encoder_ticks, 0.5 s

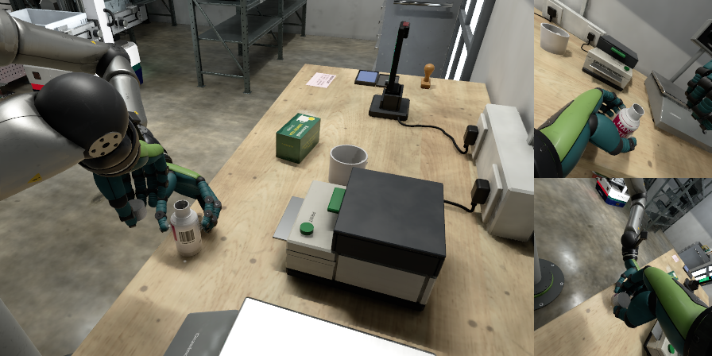R joints 87 13 -83 78 117 -75 -58, 489 91 162, 0 0 -100, -50 87 0, 21, tips 15 29 124, 20 66 126, 4 64 125, -12 60 121, -27 62 109. L joints 13 65 -45 122 -15 -24 149, 504 183 60, 40 -83 -38, -90 -44 0, 55, tips 15 -12 124, 21 -82 125, 4 -83 125, -12 -83 122, -27 -84 109. Camera 804 -209 502, -28 75 -59, 94 34 -1
3041,2190,1103,2932,3376,1199,1389,21,15,29,124,20,66,126,4,64,125,-12,60,121,-27,62,109,2199,2783,1540,3438,1881,1774,3745,55,15,-12,124,21,-82,125,4,-83,125,-12,-83,122,-27,-84,109

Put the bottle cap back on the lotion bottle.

3041,2190,1104,2932,3376,1199,1389,6,18,57,113,20,43,117,6,59,123,-13,60,121,-27,62,109,2200,2783,1540,3438,1881,1774,3745,26,15,-23,124,21,-69,125,4,-70,125,-12,-68,122,-27,-70,110
